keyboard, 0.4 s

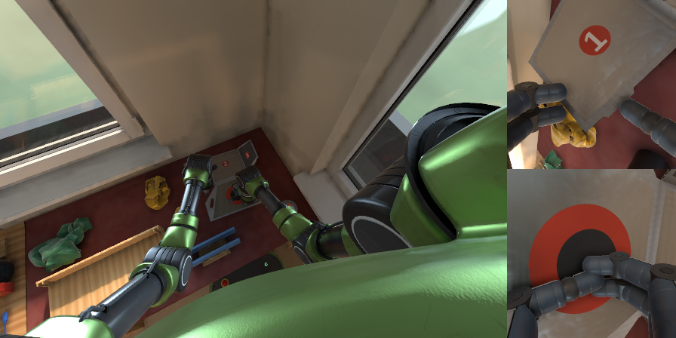R -72 966 373, -37 86 35, -43 -49 76, 0, tips 0 2 124, 12 1 128, -12 5 127. L -267 887 408, -53 77 36, 54 63 -55, 47, tips 0 35 131, 12 -30 130, -12 -30 131. Base. Camera 968, 0 89 46, 100 0 0

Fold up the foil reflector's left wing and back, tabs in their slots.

L> a21 f54 s23 x4 thumb 0 2 0
